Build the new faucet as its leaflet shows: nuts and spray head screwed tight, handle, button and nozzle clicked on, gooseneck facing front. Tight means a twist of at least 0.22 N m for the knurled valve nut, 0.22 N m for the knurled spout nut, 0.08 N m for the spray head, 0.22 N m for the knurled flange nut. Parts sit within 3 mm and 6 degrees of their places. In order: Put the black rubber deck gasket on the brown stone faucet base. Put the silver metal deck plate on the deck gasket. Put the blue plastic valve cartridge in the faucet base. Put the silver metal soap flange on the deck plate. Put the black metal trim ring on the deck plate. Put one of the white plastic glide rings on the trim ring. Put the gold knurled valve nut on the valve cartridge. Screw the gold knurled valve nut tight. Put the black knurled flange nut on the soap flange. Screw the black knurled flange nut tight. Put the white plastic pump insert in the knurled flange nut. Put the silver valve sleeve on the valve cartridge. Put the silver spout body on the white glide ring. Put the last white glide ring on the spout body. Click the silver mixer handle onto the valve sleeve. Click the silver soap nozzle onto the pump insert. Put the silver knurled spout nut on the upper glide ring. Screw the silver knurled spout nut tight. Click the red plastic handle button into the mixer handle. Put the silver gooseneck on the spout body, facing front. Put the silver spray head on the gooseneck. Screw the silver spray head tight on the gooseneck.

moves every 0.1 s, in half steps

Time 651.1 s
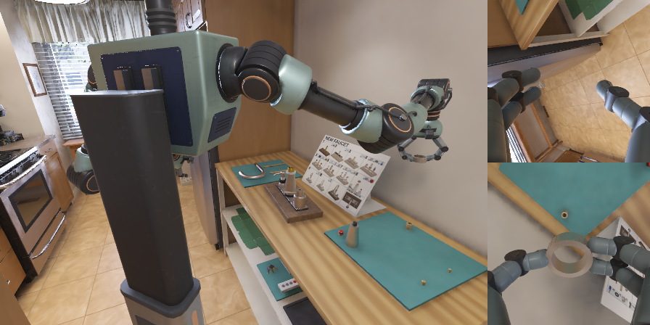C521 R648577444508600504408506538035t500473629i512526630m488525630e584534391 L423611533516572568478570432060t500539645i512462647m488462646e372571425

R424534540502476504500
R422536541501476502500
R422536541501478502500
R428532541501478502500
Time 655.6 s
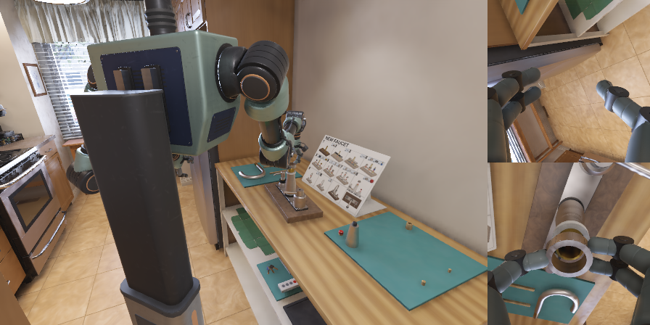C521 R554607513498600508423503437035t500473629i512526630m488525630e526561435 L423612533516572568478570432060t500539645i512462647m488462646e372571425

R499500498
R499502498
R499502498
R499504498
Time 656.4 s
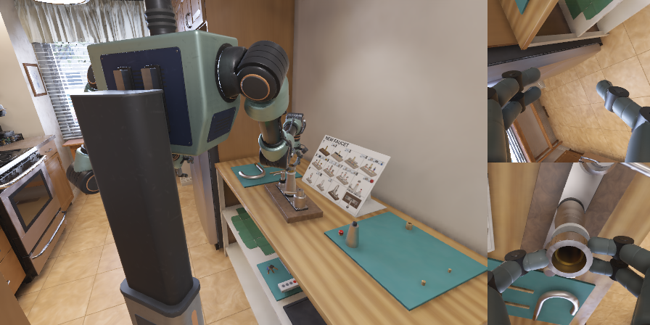C521 R554609513497600508423503437035t500473629i512526630m488525630e526561435 L423612533516572568478570432060t500539645i512462647m488462646e372571425

R501504497
R500504496
R499506498
R499504498
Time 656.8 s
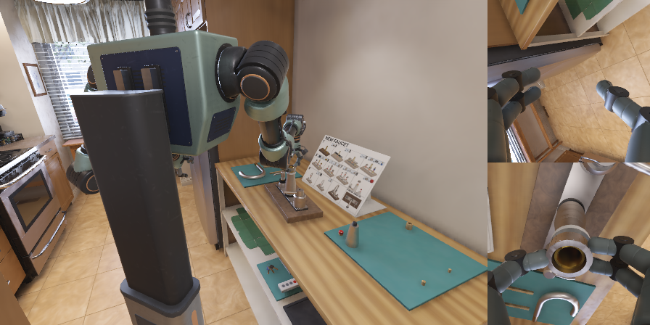C521 R554611513498600508423503437035t500473629i512526630m488525630e526561435 L423612533516572568478570432060t500539645i512462647m488462646e372571425

R499504498
R501504497
R500504496
R501506497
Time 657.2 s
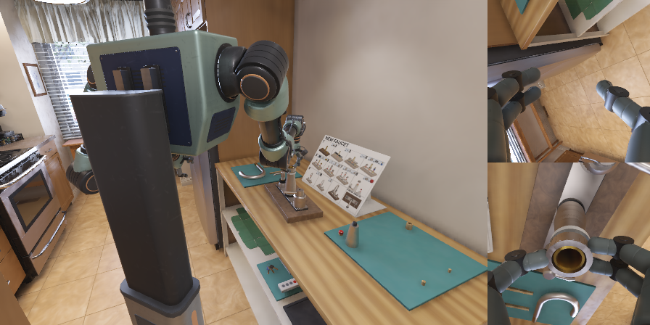C521 R553611513498600509423504437035t500473629i512526630m488525630e526561435 L423612533516572568478570432060t500539645i512462647m488462646e372571425

hold
R501498497
hold
hold
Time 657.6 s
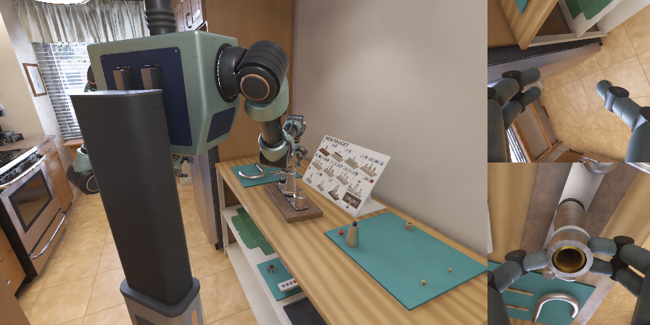C521 R553611513497600508423503437035t500473629i512526630m488525630e526561435 L423612533516572568478570432060t500539645i512462647m488462646e372571425

hold
hold
hold
R501498497500516500500
R499498498500534500500t500507498
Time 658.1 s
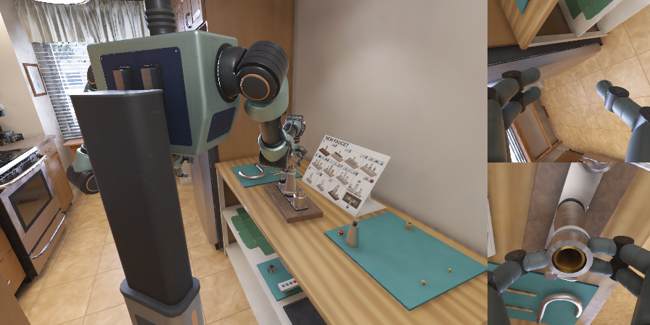C521 R554611513498600508420503440035t500473629i512526630m488525630e526561435 L423612533516572568478570432060t500539645i512462647m488462646e372571425

R499498498500542500500
R499498498500542500500
R499498498500540500500
R499498498500540500500
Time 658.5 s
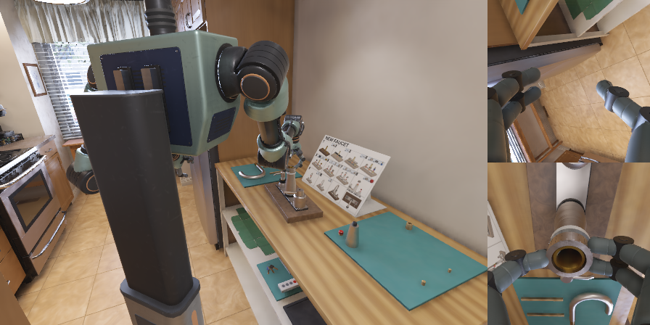C521 R553611513501600508405503469035t500473629i512526630m488525630e524561434 L423612533516572568478570432060t500539645i512462647m488462646e372571425

R499498498500542500500
R499498498500540500500
R499498498500540500500
R499498498500540500500
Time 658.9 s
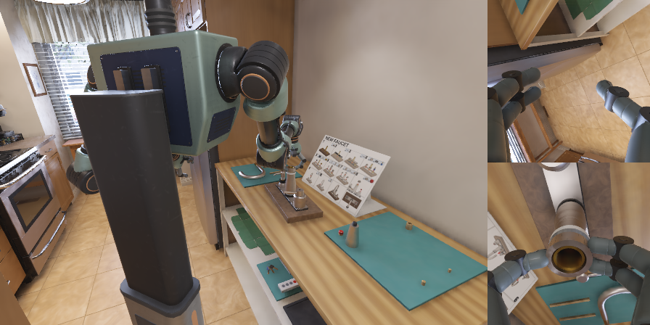C521 R553611513503600508400503499035t500473629i512525630m488525630e523561435 L423612533516572568478570432060t500539645i512462647m488462646e372571425

R499498498500542500500
R499498498500542500500
R499498498502540499500
R499498498502540499500
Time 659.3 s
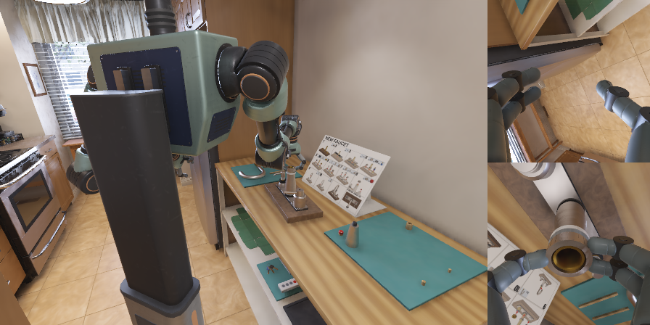C521 R553611513506600507404504528035t500473629i512525630m488525630e522561435 L423612533516572568478570432060t500539645i512462647m488462646e372571425

R499498498501540502500
R499498498501542502500
R499498498500540500500
R499498498500540500500
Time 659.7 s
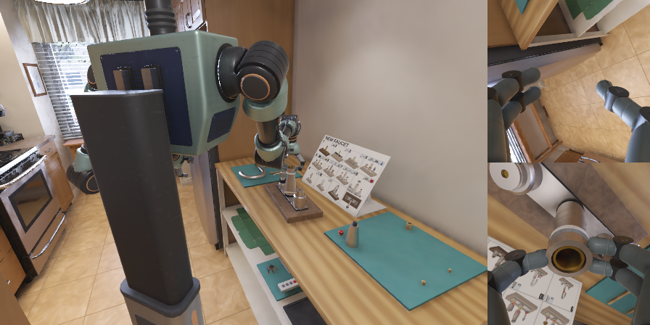C521 R553611513507600505416503555035t500473629i512525630m488525630e522561435 L423612533516572568478570432060t500539645i512462647m488462646e372571425

R499498498500540500500
R499498498500542500500
R499498498500542500500
R499498498500540500500
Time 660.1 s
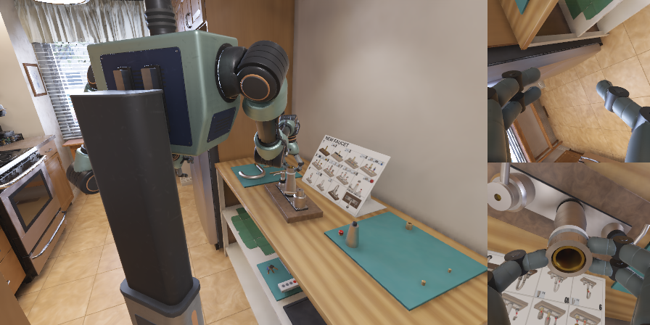C521 R553611513508600502437504577035t500473629i512525630m488525630e522560437 L423612533516572568478570432060t500539645i512462647m488462646e372571425

R499498498500540500500
R499498498500540500500
R499498498500542500500
R499498498500540500500
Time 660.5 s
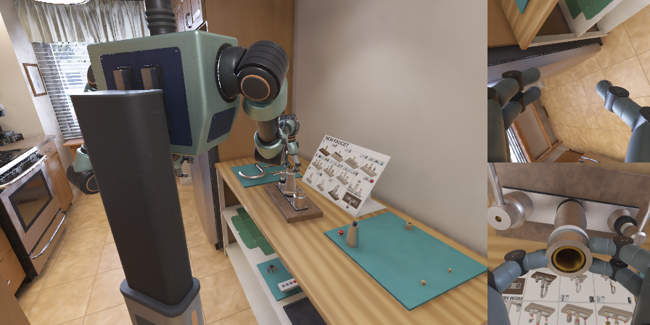C521 R553611513509600500462504592035t500473629i512525630m488525630e522559438 L423612533516572568478570432060t500539645i512462647m488462646e372571425

R499498498502540499500
R500498500502542499500
R500498500500542500500
R500498500501540502500
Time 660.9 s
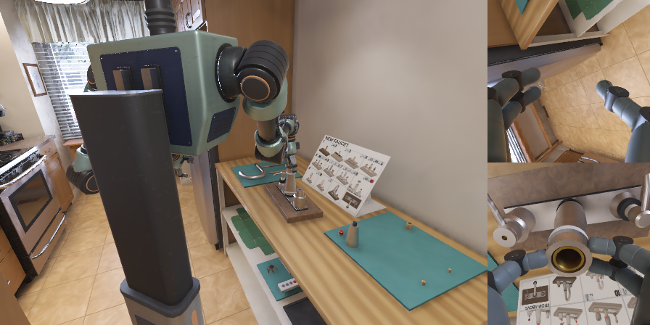C521 R553611513508600497490504599035t500473629i512525630m488525630e522558439 L423611533516572568478570432060t500539645i512462647m488462646e372571425

R500498500501540502500
R500498500500540500500
R500498500500540500500
R500498500502540499500
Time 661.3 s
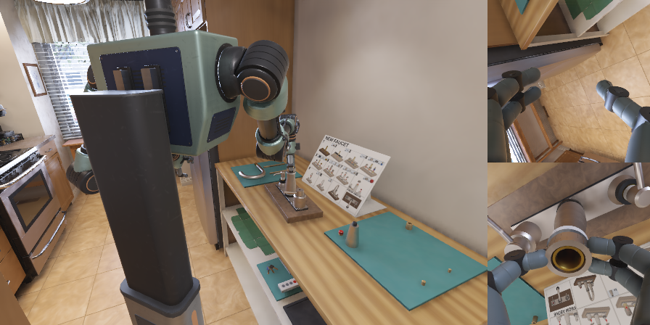C521 R553611513507600495519504598035t500472629i512525630m488525630e523557440 L423612533516572568478570432060t500539645i512462647m488462646e372571425

R500498500502542499500
R500498500500542500500
R500498500500540500500
R500498500500540500500
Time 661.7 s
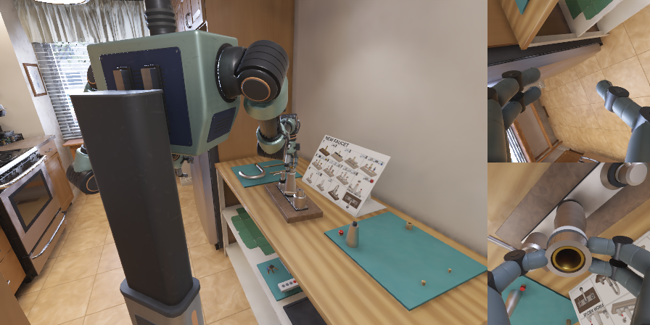C521 R553611513505600493544504590035t500472629i512525630m488525630e524556441 L423611533516572568478570432060t500539645i512462647m488462646e372571425

R500498500500540500500
R500498500502540499500
R500498500502542499500
R502498499500542500500
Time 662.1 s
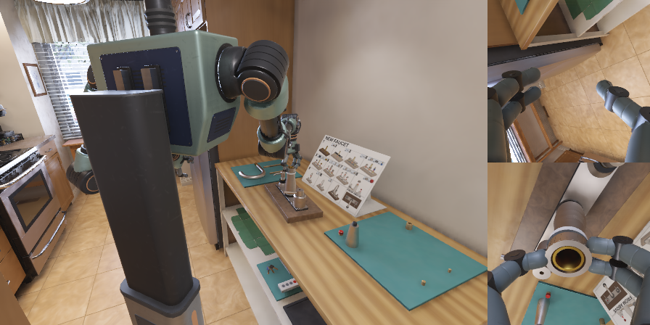C521 R553611513503600492571503570035t500472629i512525630m488525630e525555442 L423611533516572568478570432060t500539645i512462647m488462646e372571425

R502498499500540500500
R500498500500540500500i500494498m500494497
R500498500500540500500
R500498500500542500500
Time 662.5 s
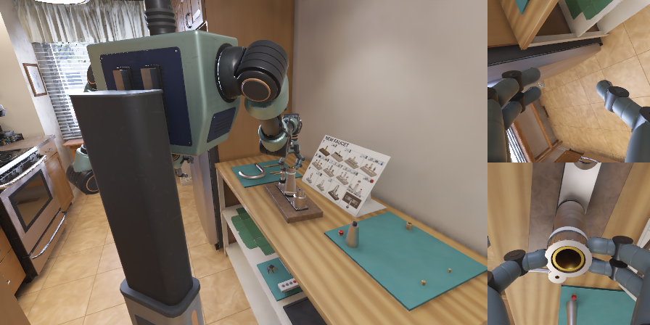C521 R553611513501600491587504550035t500472629i512525630m488525630e526554443 L423611533516572568478570432060t500539645i512462647m488462646e372571425

R502498499502542499500
R502498499502540499500
R502498499500540500500
R502498499500542500500
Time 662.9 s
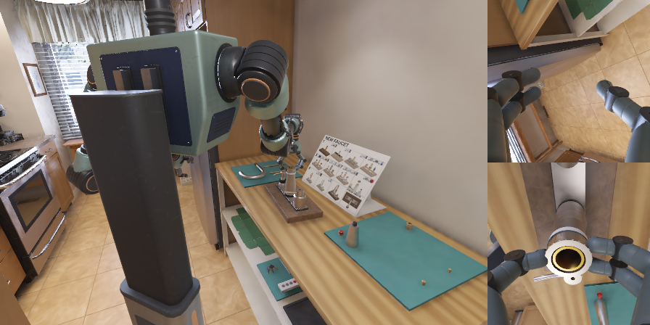C521 R553611513498600491598504518035t500472629i512525630m488525630e527554443 L423612533516572568478570432060t500539645i512462647m488462646e372571425

R502498499500542500500
R502498499500540500500
R502498499500542500500
R502498499499542498500
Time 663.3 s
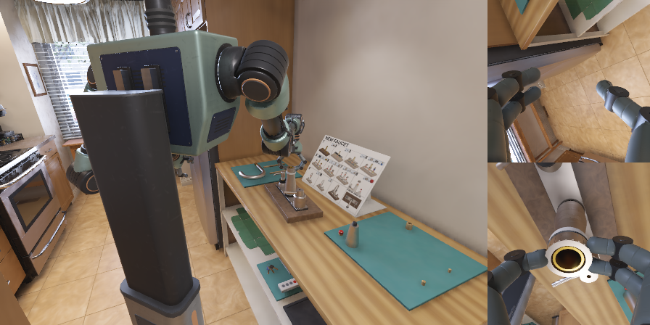C521 R553611513495600492599504488035t500472629i512525630m488525630e528553442 L423612533516572568478570432060t500539645i512462647m488462646e372571425

R502498499499542498500
R502498499502540499500
R502498499502540499500
R502498499500540500500
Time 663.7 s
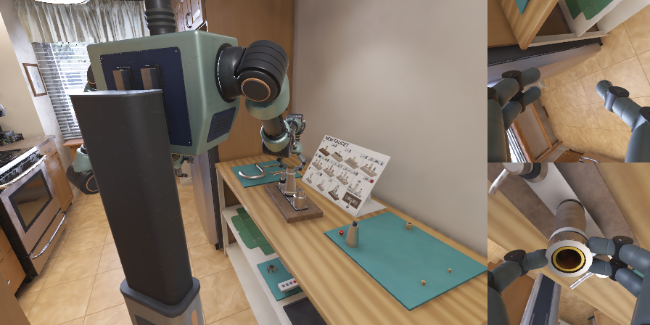C521 R553611513494600494592503460035t500473629i512525631m488525630e529554442 L423612533516572568478570432060t500539645i512462647m488462646e372571425

R502498499500540500500
R502498499500540500500
R502498499500542500500
R502498499500540500500
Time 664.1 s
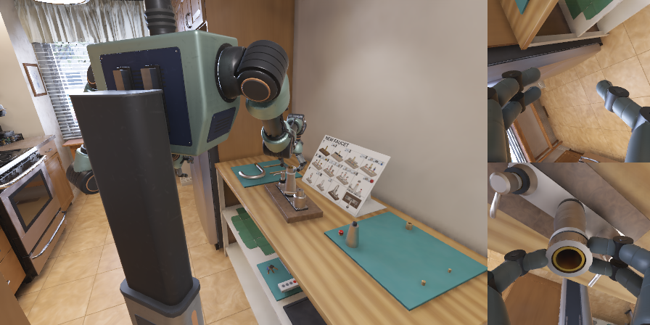C521 R553611513492600496576503435035t500473629i512525631m488525630e529554441 L423612533516572568478570432060t500539645i512462647m488462646e372571425

R501498497502542499500
R501498497502540499500
R501498497500540500500
R502498499500542500500
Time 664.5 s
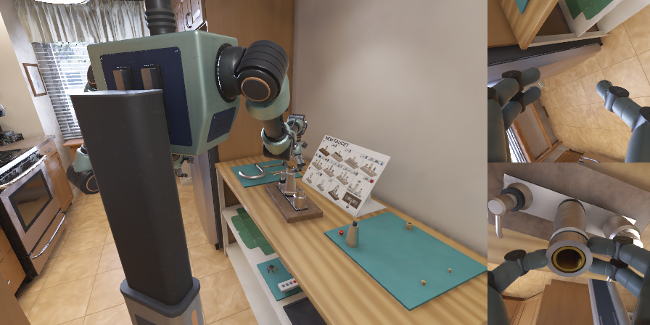C521 R553611513491600498554503416035t500473629i512525631m488525630e529556440 L423612533516572568478570432060t500539645i512462647m488462646e372571425

R502498499500542500500
R502498499500540500500
R502498499500540500500
R501498497500538500500
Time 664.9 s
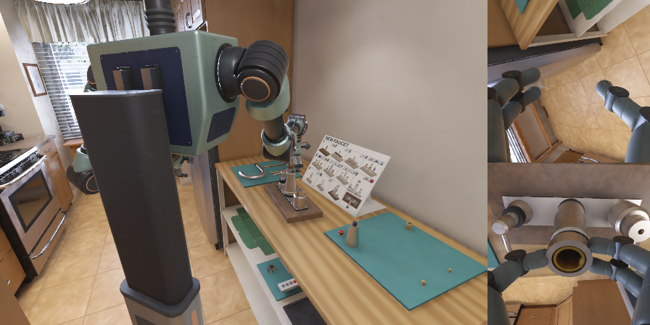C521 R553611513491600501527503404035t500473629i512525631m488525630e529557439 L423612533516572568478570432060t500539645i512462647m488462646e372571425

R501498497500524500500
R501498497500510500500
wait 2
Rt500505498i500495498m500495498
Rt500502499i500498499m500498499
Rt500499500i500501500m500501500
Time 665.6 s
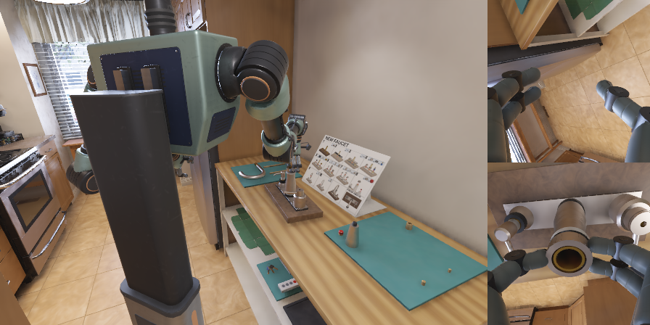C521 R553611513491600502519503402036t500473629i512526631m488525630e529557438 L423612533516572568478570432060t500539645i512462647m488462646e372571425

Rt500498500i500502500m500502500
Rt500497500i500503500m500504500
R501498497t500496500i500504500m500505500
Rt500494502i500506502m500506502
Rt500496501i500505501
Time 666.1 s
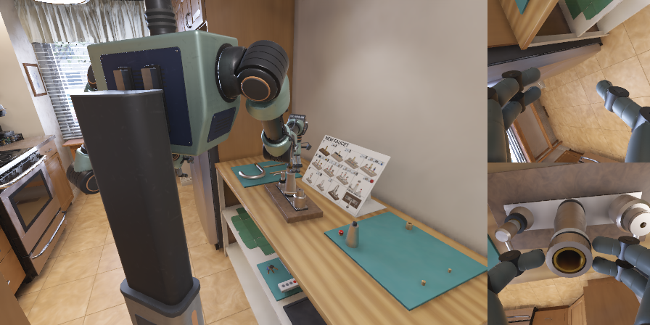C521 R554611513491600502519503402048t500467630i512531632m488532631e529557438 L423612533516572568478570432060t500539645i512462647m488462646e372571425

Rt500498501i500503501m500502501
hold
R499498498499500498500
R499498498498500490500
R497498497498492484500
